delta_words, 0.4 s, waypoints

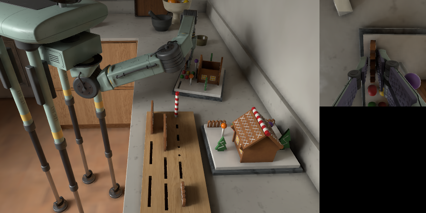R 147 626 1270, -1 100 -1, 97 0 -26, 17. Base. Camera 682, 0 59 81, 100 0 0

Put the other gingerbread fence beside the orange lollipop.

R left 1 up 6 open 4 B500500500
